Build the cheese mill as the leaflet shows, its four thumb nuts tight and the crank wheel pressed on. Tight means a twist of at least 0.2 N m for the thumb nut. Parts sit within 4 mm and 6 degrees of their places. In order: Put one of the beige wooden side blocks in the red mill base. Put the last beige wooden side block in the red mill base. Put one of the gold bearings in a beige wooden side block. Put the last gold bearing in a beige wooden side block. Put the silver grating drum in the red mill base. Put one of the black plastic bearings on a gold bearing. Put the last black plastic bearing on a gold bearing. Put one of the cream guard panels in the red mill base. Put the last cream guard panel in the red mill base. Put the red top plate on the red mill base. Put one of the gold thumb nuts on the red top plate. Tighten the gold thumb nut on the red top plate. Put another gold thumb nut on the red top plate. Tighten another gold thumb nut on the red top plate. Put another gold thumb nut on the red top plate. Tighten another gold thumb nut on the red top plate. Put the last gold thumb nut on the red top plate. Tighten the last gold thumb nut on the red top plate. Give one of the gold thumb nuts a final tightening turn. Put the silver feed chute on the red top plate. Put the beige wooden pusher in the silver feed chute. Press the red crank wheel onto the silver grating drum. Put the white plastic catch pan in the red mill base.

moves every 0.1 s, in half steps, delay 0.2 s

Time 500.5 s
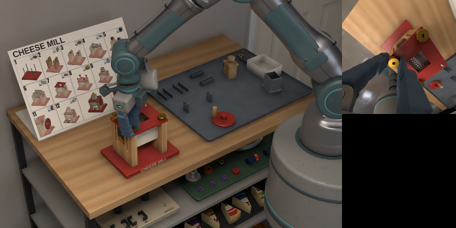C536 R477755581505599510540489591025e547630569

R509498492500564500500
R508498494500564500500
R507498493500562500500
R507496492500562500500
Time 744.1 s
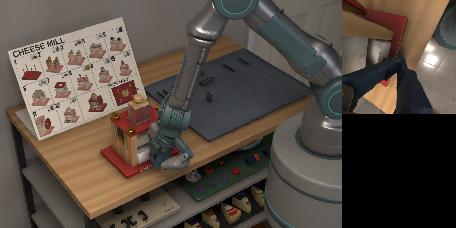C536 R493785577478593529556536425000e541636560

hold
hold
R501498501
hold
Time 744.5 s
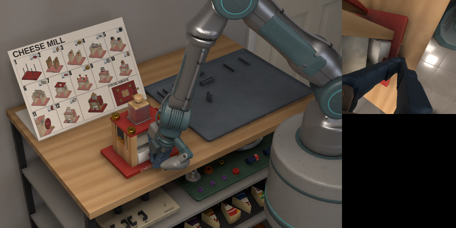C536 R493786577478593529556536425000e541636560

R501498501
hold
R503498503
hold
R503498500
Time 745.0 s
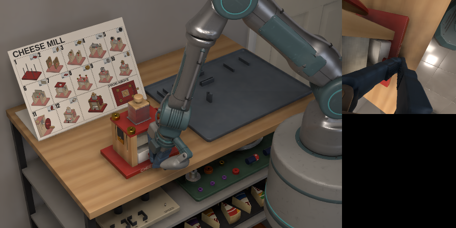C536 R493786577478593529556536425000e541636560

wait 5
R513494487
R524492473
R538484459
R546474453
R546454458
